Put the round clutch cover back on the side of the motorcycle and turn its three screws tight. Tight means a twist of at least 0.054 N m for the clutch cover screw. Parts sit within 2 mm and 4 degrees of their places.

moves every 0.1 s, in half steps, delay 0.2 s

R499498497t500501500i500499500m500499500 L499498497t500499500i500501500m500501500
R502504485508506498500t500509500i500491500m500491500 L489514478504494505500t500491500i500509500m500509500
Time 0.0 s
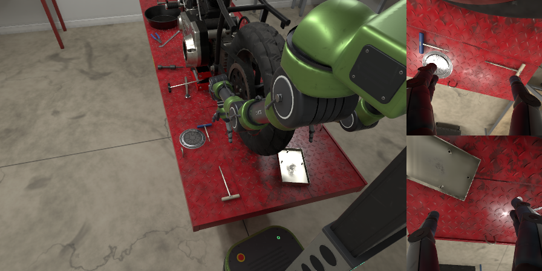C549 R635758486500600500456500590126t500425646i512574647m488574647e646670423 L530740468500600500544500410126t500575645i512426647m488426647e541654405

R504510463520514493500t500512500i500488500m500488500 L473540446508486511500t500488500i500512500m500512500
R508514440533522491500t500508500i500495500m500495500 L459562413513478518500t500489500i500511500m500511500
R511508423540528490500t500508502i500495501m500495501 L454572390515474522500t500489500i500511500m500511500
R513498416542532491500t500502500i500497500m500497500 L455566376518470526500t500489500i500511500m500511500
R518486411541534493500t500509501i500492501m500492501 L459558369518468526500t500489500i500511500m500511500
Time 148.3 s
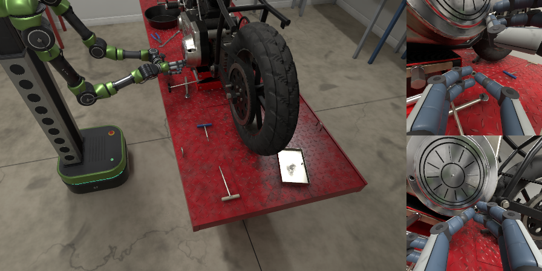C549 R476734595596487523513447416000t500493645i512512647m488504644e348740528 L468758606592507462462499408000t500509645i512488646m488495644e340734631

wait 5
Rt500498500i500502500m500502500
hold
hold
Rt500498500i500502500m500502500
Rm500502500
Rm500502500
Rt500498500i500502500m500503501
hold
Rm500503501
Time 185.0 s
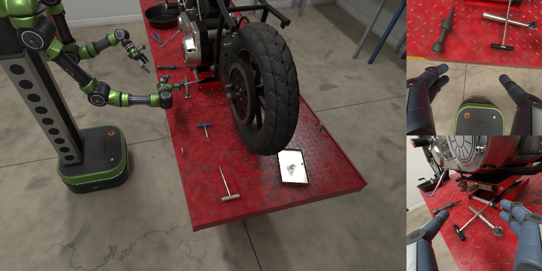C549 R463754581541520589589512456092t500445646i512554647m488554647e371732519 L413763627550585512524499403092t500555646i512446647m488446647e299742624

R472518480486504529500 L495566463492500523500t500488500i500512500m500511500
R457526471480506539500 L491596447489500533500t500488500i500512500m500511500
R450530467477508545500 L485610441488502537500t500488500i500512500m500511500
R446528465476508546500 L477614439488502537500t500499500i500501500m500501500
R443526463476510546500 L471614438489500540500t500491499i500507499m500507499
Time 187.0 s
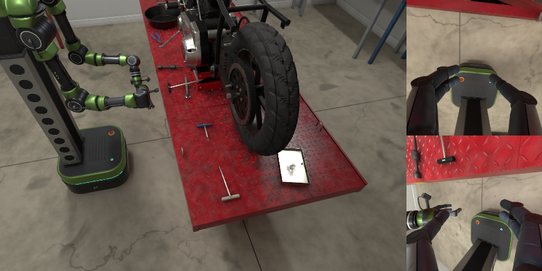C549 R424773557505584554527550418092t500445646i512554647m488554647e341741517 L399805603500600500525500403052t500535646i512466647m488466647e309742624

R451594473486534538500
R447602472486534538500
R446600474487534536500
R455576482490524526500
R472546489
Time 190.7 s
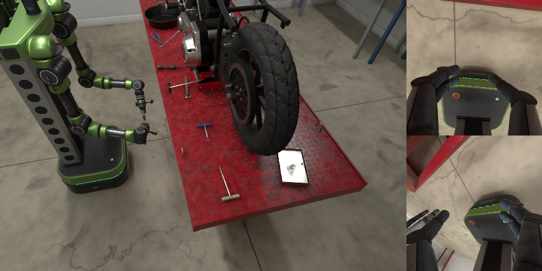C549 R411849549489589543484541410092t500445646i512554647m488554647e330792517 L399856603500600500525500403052t500535646i512466647m488466647e309792624

R497558501e500560500 L498558499e500560500
R498558499e500560500 L498558499e500560500
R500556500e500560500 L499556502e500560500
R500548500e500560500 L499550502e500560500
R500538500e500552500 L499538502e500552500
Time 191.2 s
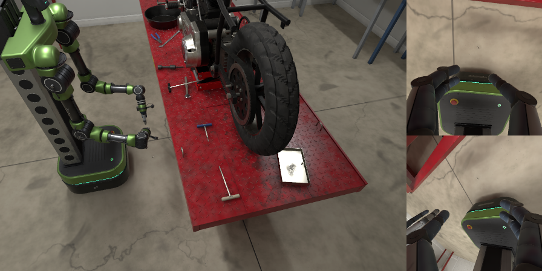C549 R411859549489589543485541410092t500445646i512554647m488554647e330802517 L399866603500600500525500403052t500535646i512466647m488466647e309801624

R500526500e500538500 L500526500e500538500
hold
hold
hold
hold
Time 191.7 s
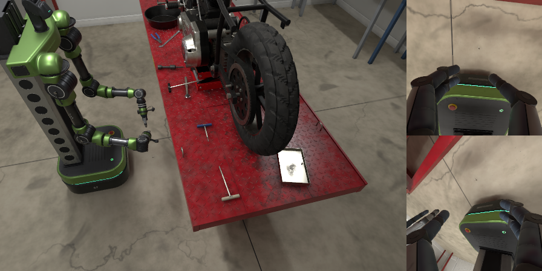C549 R411866549489589543485541410092t500445646i512554647m488554647e330811517 L399873603500600500525500403052t500535646i512466647m488466647e309810624

L498502499
R497506501 L498506499
R497514501e500514500 L497514501e500514500
R497526501e500526500 L497526501e500526500
R498538499e500542500 L499538502e500542500
R500548500e500552500 L500548500e500552500
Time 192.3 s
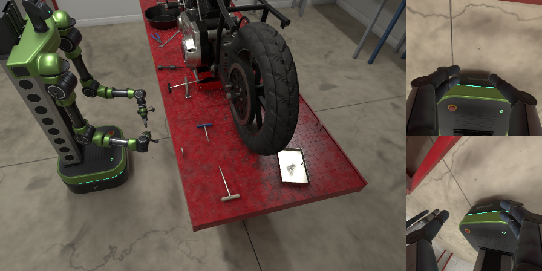C549 R411867549489589543484541410092t500445646i512554647m488554647e330811517 L399874603500600500525500403052t500535646i512466647m488466647e309811624

R500560500e502558501 L500560500e500558500
R500570500e503560499 L500570500e500560500
R500570500e503560499 L498572499e500560500
R500566500e502560501 L500566500e500560500
R500560500e500560500 L500560500e500560500
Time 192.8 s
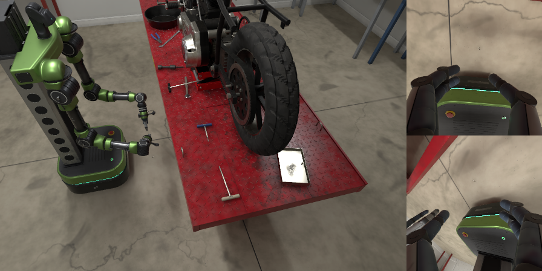C549 R411877549489589543484541410092t500445646i512554647m488554647e330820517 L399884603500600500525500403052t500535646i512466647m488466647e309820624

R498560499e500560500 L500558500e500560500
R498560499e500560500 L500560500e500560500
R498562499e500560500 L500562500e500560500
R499558502e500560500 L500560500e500560500
R499560502e500560500 L500560500e500560500
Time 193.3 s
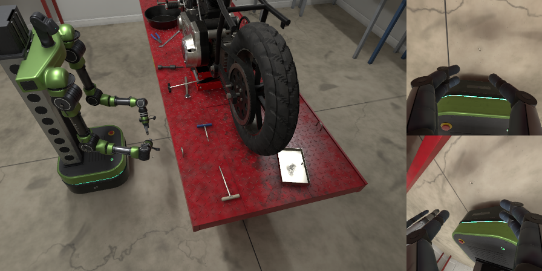C549 R411891549489589543485541410092t500445646i512554647m488554647e330834517 L399897603500600500525500403052t500535646i512466647m488466647e309834624

R499556502e500560500 L499558502e500560500
R500560500e500560500 L497560501e500560500
R500558500e500560500 L497558501e498560499
R500560500e500560500 L498560499e500560500
R500556500e500560500 L500556500e500560500
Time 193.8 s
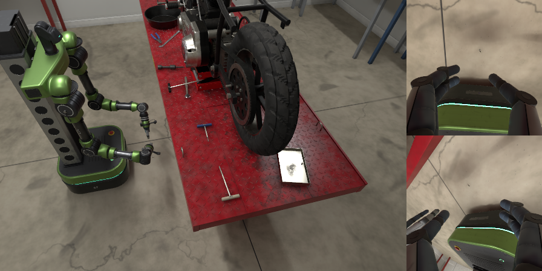C549 R411901549489589543485541410092t500445646i512554647m488554647e330843517 L399908603500600500525500403052t500535646i512466647m488466647e309843624

R500558500e500560500 L500558500e500560500
R498558499e500560500 L500558500e500560500
R498558499e500560500 L500558500e500560500
R498558499e500560500 L500558500e500560500
R500558500e500560500 L500558500e500560500
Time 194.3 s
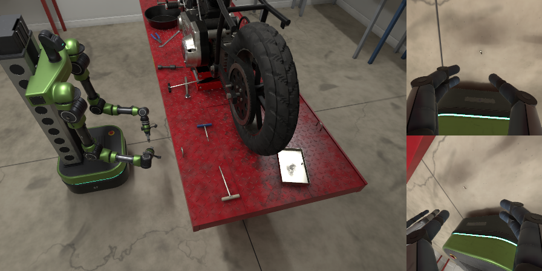C549 R411912549489589543485541410092t500445646i512554647m488554647e330854517 L399919603500600500525500403052t500535646i512466647m488466647e309854624

R500558500e500560500 L500558500e500560500
R500560500e500560500 L500560500e500560500
R500560500e500560500 L500560500e500560500
R500560500e500560500 L500560500e500560500
R500554500e500560500 L500554500e500560500
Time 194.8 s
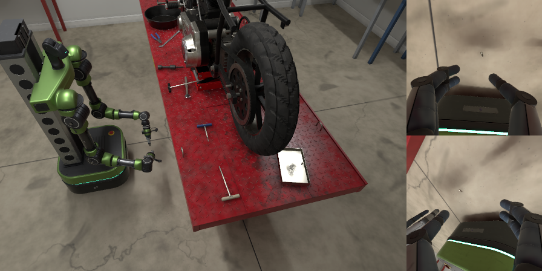C549 R411925549489589543485541410092t500445646i512554647m488554647e330868517 L399931603500600500525500403052t500535646i512466647m488466647e309868624

R500546500e497560501 L500546500e497560501
R500534500e497550501 L500534500e497550501
R499524502e497534501 L498524499e497534501
hold
hold
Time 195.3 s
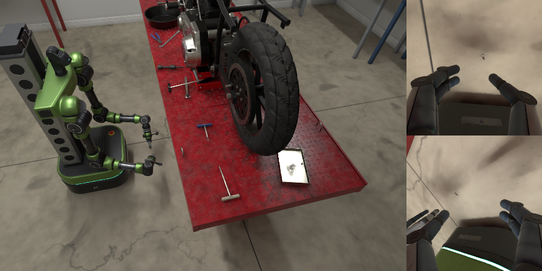C549 R411934549489589543484541410092t500445646i512554647m488554647e330877517 L399940603500600500525500403052t500535646i512466647m488466647e309877624

R498502499
hold
hold
R500500500
hold
hold
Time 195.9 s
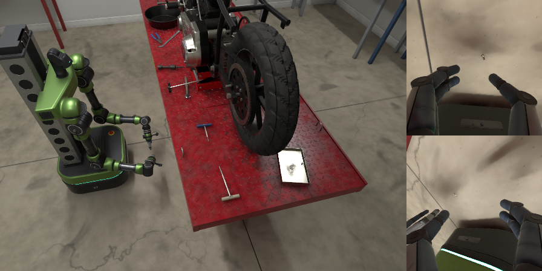C549 R411935549489589543485541410092t500445646i512554647m488554647e330879517 L399942603500600500525500403052t500535646i512466647m488466647e309879624

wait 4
B502498499
B509491495
B521480490
B532469485
B538463482
B539463481
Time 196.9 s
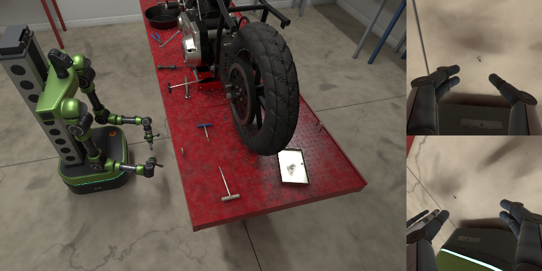C549 R417935543490590543483541411092t500445646i512554647m488554647e337879511 L406942597500600500523500403052t500535646i512466647m488466647e319879619

B534467483
L499498502 B525476487
B512488493
hold
hold
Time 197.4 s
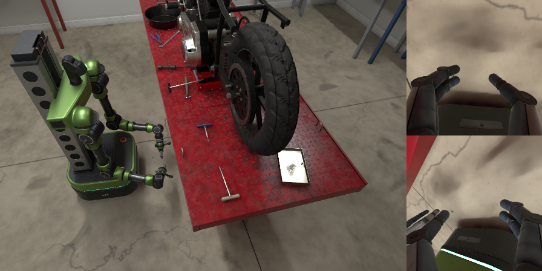C549 R435936525492589544478542412092t500445646i512554647m488554647e351879499 L427942580499600500517501402052t500535646i512466647m488466647e339879608

hold
hold
hold
hold
R500500500 L500502500
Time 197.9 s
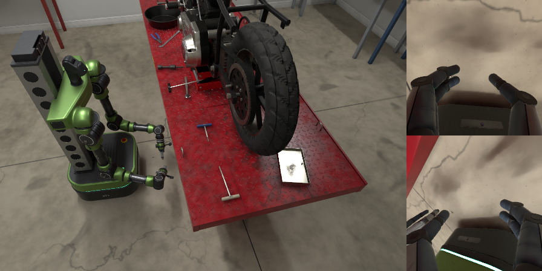C549 R435935524492589544478541412092t500445646i512554647m488554647e352879499 L428942579500600500517500401052t500535646i512466647m488466647e339879607

R500508500e500510500 L500508500e500510500
R500518500e500518500 L500516500e500518500
R500520500e500522500 L500518500e500522500
hold
hold
hold
